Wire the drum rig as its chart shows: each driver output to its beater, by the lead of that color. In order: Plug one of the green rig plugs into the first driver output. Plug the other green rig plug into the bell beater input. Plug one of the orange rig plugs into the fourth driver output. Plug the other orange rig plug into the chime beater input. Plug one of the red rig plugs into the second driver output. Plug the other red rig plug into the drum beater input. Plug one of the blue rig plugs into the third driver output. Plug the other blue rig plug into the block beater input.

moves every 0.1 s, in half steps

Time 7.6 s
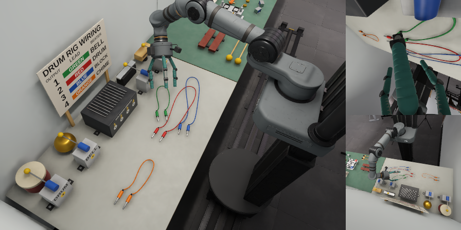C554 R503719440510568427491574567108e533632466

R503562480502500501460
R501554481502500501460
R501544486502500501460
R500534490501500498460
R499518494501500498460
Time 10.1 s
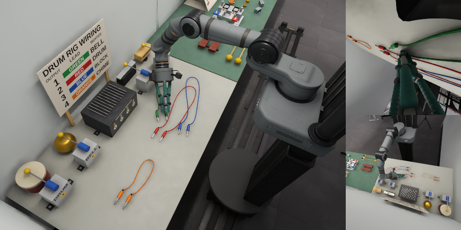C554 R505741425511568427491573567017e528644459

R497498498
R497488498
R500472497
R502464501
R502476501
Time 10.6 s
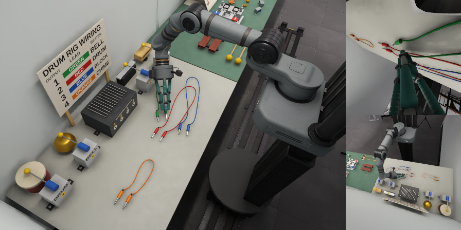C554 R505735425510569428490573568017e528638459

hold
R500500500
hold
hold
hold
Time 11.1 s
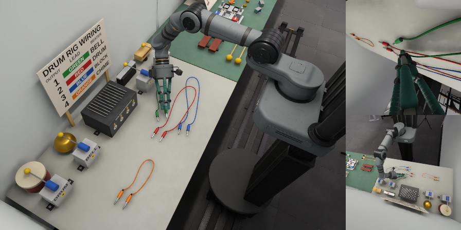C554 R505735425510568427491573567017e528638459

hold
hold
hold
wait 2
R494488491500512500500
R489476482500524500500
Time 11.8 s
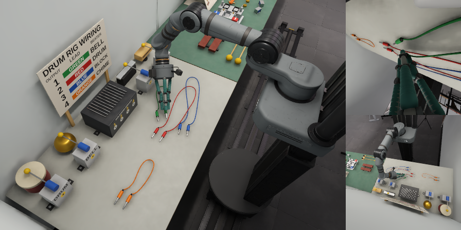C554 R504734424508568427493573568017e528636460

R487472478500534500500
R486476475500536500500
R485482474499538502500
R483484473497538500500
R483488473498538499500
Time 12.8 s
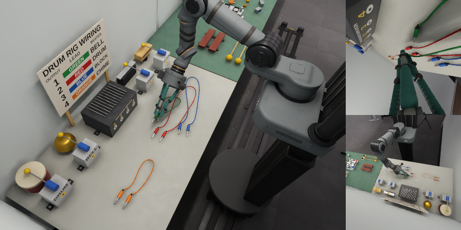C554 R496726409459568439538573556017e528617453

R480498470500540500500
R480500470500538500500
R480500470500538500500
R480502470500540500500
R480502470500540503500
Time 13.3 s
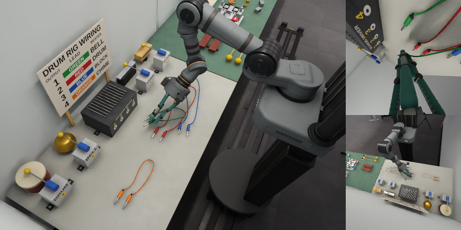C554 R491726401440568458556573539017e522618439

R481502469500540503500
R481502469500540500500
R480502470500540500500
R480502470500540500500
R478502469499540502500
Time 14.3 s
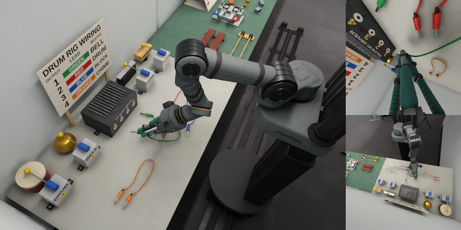C554 R480728386427568508568573493017e518620380

R467506478499542502500
R466508482500540500500
R464510488500538500500
R465512497499526502500
R466512502497514500500
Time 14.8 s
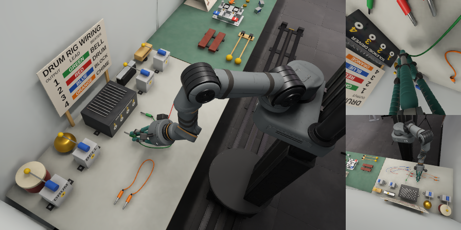C554 R471731383434568532561574472017e522622360

R476508505
hold
hold
hold
hold
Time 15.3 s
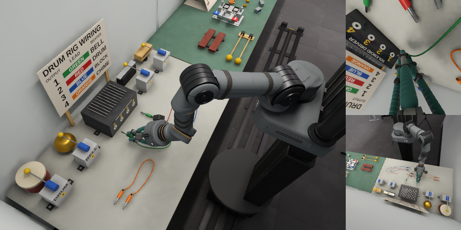C554 R468732383434568533561573470017e521622360

hold
R499500502
R497500500
hold
hold
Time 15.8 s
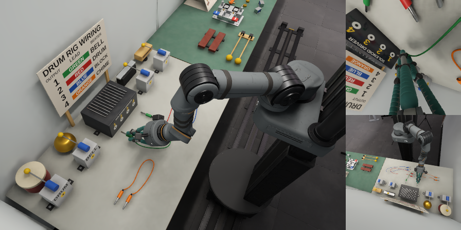C554 R468732383434568533561573470017e521622361

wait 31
R500500507502502501500
R495500514500504503500
R477500521
R462500524
R465500521
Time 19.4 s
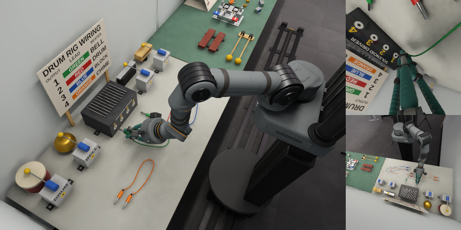C554 R464732387434567534559574469017e520624364

R475500514
R481498509
R481498509
R482498511502500501500
R480498513
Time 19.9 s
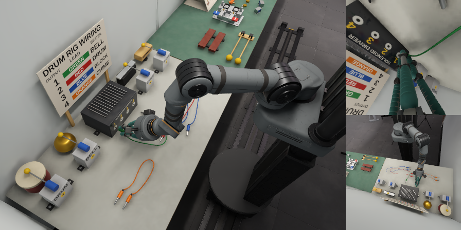C554 R459732390435567534560574469017e519624367

R478498513
R478496513502500504500
R473496517
R471496516
R473498517
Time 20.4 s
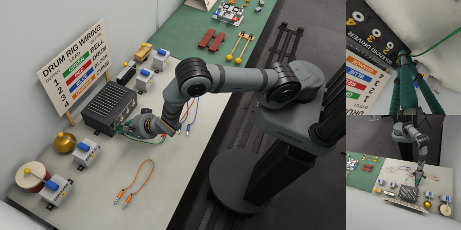C554 R455732392434567535560574469017e518625369

R484498511
R495498504500500503500
R501500498500500500500
R502500497
R502500497500502500510
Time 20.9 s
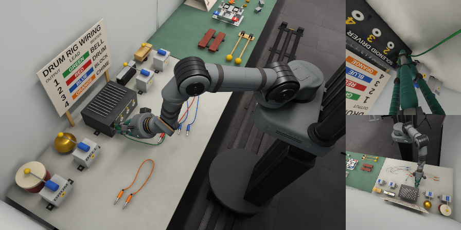C554 R455732392434567534560574469017e518625369

R501500498500502500507
hold
R500498500
hold
hold
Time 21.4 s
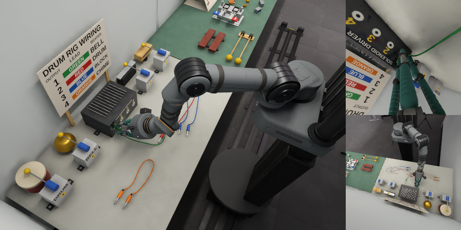C554 R455732392435567535560574469023e518624369

hold
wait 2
R513480492499500502510
R532460487
R562458491502498504500
R584472507504498505500
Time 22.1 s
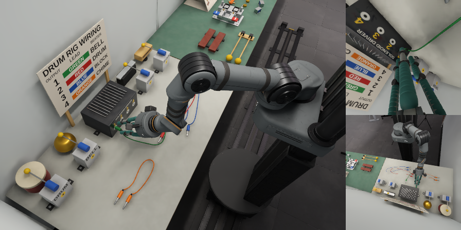C554 R462725390433566534558575469034e521618367

R592490533505498506500
R591504555507498508500
R590516564506498509500
R588522563504500508500
R580528557504500508500
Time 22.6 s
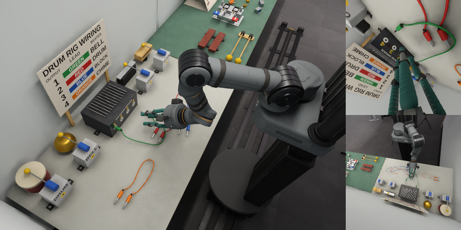C554 R486726403428560535554580473034e520625378

R570530549505498506500
R556528539504498505500
R540524530502500504500
R521514515
hold
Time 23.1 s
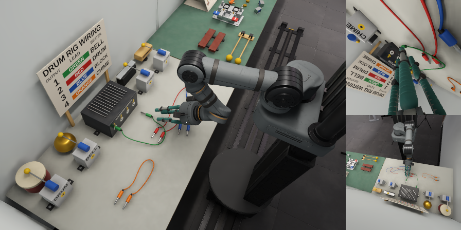C554 R499732412425556536550583476034e523641396

hold
hold
R485508507500500500496
R470516513500498497500
R460524518
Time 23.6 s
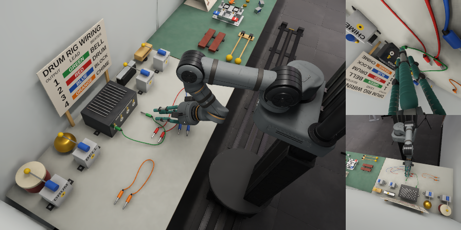C554 R496733413425556536551583476030e521641396

R460528518
R468528513498500499500
R477524511498500499496
R488518506
R498514503
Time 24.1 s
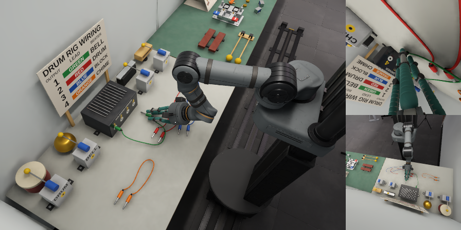C554 R488740417426557535551582476026e519644398

R501510498
R500506500498500499474
R500508500
hold
hold
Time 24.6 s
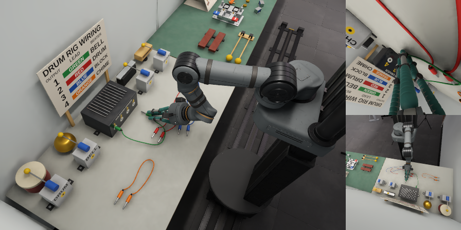C554 R488741417426557535552582475017e519645398

R498504496
hold
hold
R498496496
R498486496
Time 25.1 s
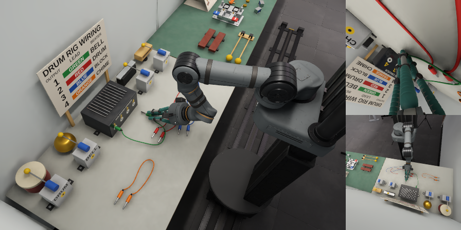C554 R488741417426558535552582475017e519645398

R498472499
R503466500
R502476501
hold
hold
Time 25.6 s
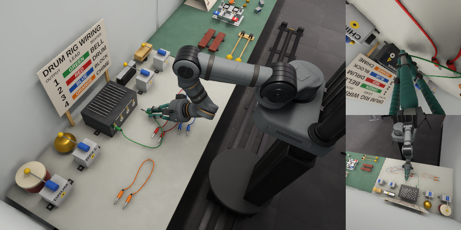C554 R488735417426558535552582475017e519639398

hold
hold
hold
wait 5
R493482482
R483464463
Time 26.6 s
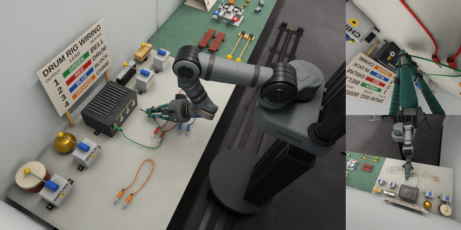C554 R487733415426558535552582475017e519637397

R474460438
R467466421
R460478409502502501500
R458488405
R457496404
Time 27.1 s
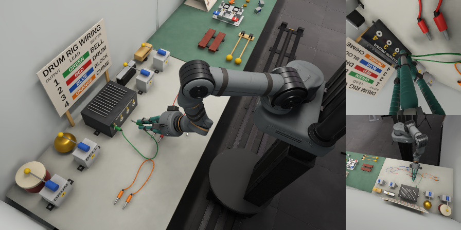C554 R477726393426557536551582475017e521626368

R457498404
R460500403500500500500
R458502402
R458502402
R457502404500500500500
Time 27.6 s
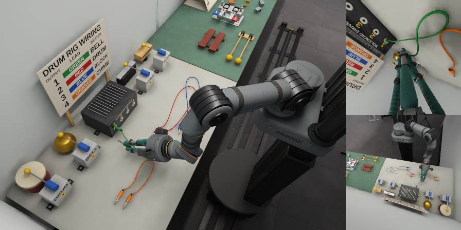C554 R466727367426557537551582475017e528626345

R456504405
R451506412499500502500
R444512431
R440516456
R446516485
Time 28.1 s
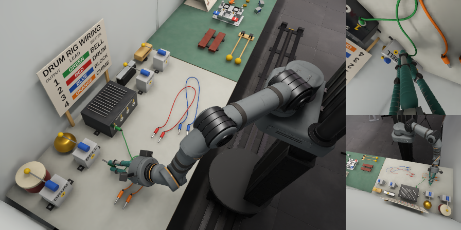C554 R452730348426556538551583475017e532636335

R460514508
R478508513
hold
hold
hold
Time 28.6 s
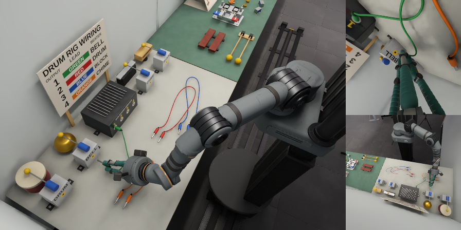C554 R448732350426556537551583475017e530639337

hold
hold
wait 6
R496502505
R493502510500502500500
R482502514
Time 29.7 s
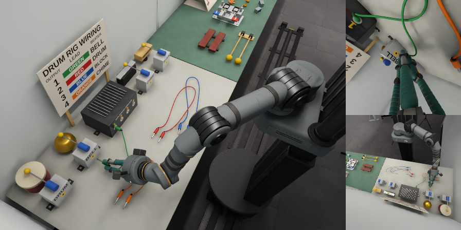C554 R447732351426556537550583475017e529640338

R471500516
R472500514
R479498512
R483500510
R481500509
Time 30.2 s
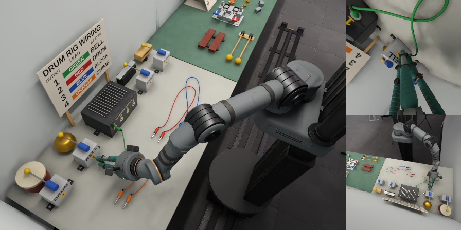C554 R441732355427557537551582475017e527642342

R482498511
R478494513502498504500
R475496517
R477498515
R473496517
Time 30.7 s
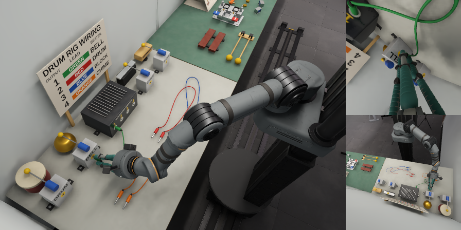C554 R439732356426557537551582475017e525644344

R471496519
R474498518
R483498513
R494498505
R500500500500502500500
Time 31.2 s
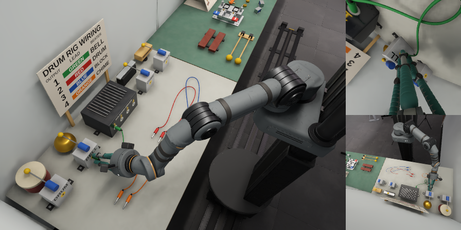C554 R436732357426556537550583475017e525644346

R502500497
R501500498500500500510
R501500498500500500507
R500500500500500500500
hold
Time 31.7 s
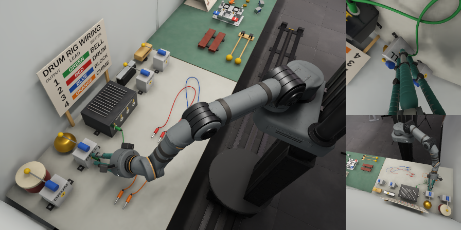C554 R436732357426557537551582475024e525644345

hold
hold
R500498500
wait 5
R501500498
hold
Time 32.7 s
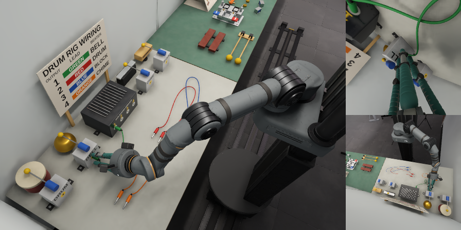C554 R436732357426557537551582475024e525644345

hold
hold
R515480493500500500510
R528462486500498500500
R533460482502484501500
R532474484500472500500
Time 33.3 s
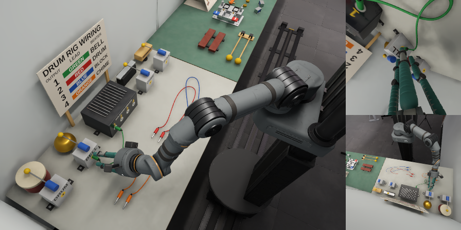C554 R441726354424556534551583478034e526635343

R532486487500466500500
R531494485501462498500
R531498481500460497500
R531498481498462499500
R530502483498462499500
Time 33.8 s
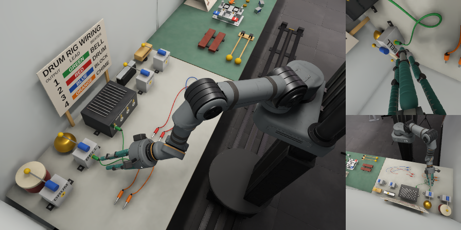C554 R450723349418557506556582496034e525624350

R529504481501460498500
R530504483501460498500
R531504481498460499500
R530506480498460499500
R529506481498460499500
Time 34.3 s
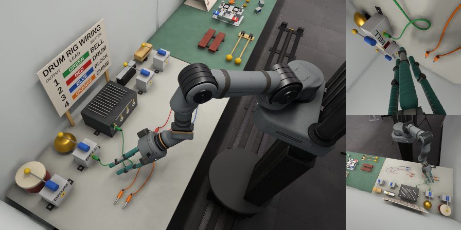C554 R458724344421558477555582517034e520623362

R529508481500460500500
R530510483501460498500
R529512481501460498500
R529512481498460499500
R529512481498460499500
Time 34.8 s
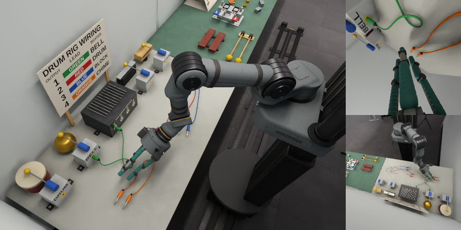C554 R466727339435558452546581535034e515624375

R527512483500458500500
R527514483501458498500
R527516483501460498500
R527516483500460500500
R525514486500464500500
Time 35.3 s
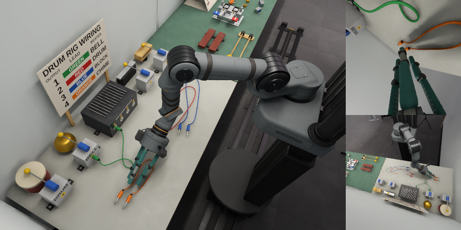C554 R474730334457559431531581550034e512628385

R515510493501478498500
hold
R501500498500498500500
hold
R498502499500500500496
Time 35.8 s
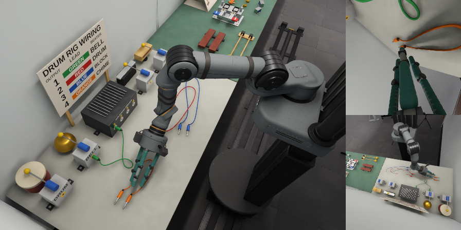C554 R476732333464559428526581553034e512629387

R492508487
R486516472
R481524461
R480526463500500500500
R484526471
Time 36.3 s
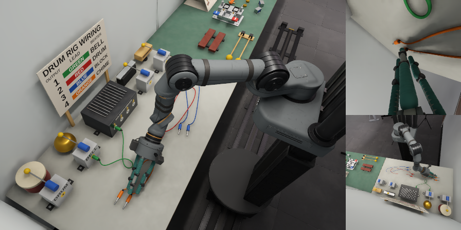C554 R472736326465559427526581553030e512635382

R488524479500500500496
R494520488
R498516496
R500510500
R500506500502500501474
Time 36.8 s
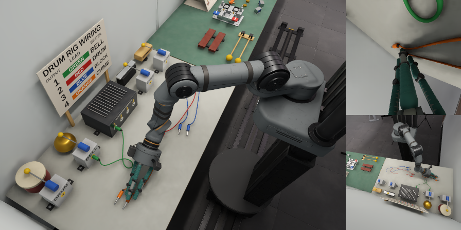C554 R471741323465559427526581553026e512640379

R500508500
hold
R496504502500502500500
hold
hold
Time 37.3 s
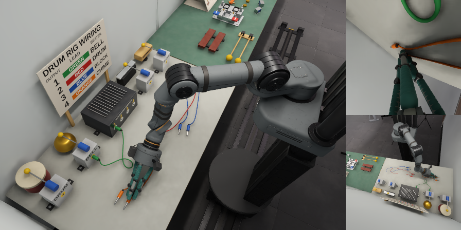C554 R471741323465559427526581553017e512641379

hold
R496496502
R496486502
R498472499
R503466500
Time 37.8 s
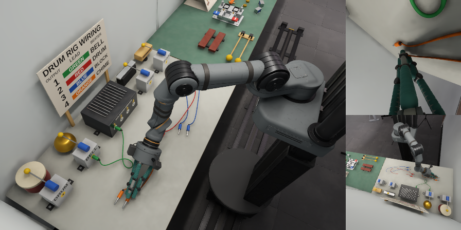C554 R471737323464559428526581553017e512637379

R501476498
R500492500
hold
hold
hold
hold
